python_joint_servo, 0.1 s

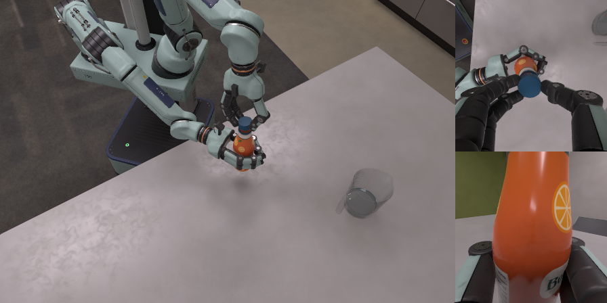R joints -48 84 13 65 133 44 -99, 473 618 141, 20 98 0, 98 -20 1, 0, tips 0 -11 173, 15 1 174, -15 1 174. L joints -43 30 -102 89 -4 86 167, 462 565 295, 11 10 -99, 35 93 13, 29, tips 0 26 176, 15 -27 178, -15 -24 178. Torso joints 381. Camera 1088 688 1085, -54 -15 -83, -27 96 0
right.servo_j([-0.837, 1.473, 0.218, 1.140, 2.313, 0.776, -1.733])
right.gripper.move(0.000)
right.move_thumb(0.000, -0.011, 0.173)
right.move_index(0.015, 0.001, 0.174)
right.move_middle(-0.015, 0.001, 0.174)
left.servo_j([-0.749, 0.525, -1.785, 1.549, -0.070, 1.499, 2.909])
left.gripper.move(0.029)
left.move_thumb(0.000, 0.026, 0.176)
left.move_index(0.015, -0.027, 0.178)
left.move_middle(-0.015, -0.024, 0.178)
torso.move(0.381)

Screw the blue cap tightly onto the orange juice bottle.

right.servo_j([-0.838, 1.466, 0.218, 1.145, 2.317, 0.764, -1.729])
right.move_thumb(0.000, 0.002, 0.167)
right.move_index(0.015, -0.006, 0.171)
right.move_middle(-0.015, -0.006, 0.171)
left.servo_j([-0.690, 0.548, -1.766, 1.518, -0.062, 1.561, 2.860])
left.gripper.move(0.015)
left.move_thumb(0.000, 0.004, 0.168)
left.move_index(0.015, -0.007, 0.171)
left.move_middle(-0.015, -0.008, 0.172)
